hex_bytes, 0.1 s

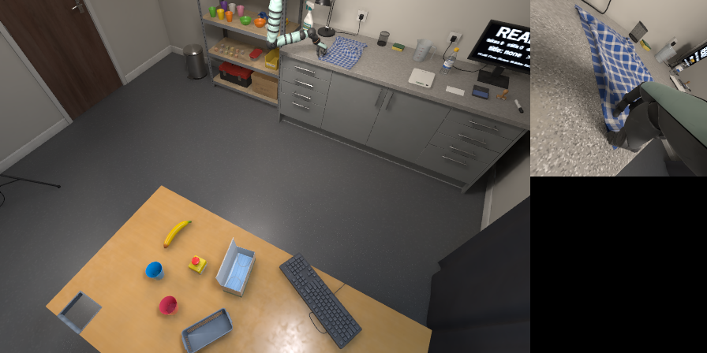R 481 1365 2311, 2 99 -12, 98 0 21, 14, tips 15 26 124, 22 67 125, 5 43 74, -11 40 65, -27 38 59. Base. Camera 1442, 0 80 59, 100 0 0

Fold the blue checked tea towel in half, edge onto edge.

80F81280280E803820E878008008007FF7E680D800800800800800800800800800800800800
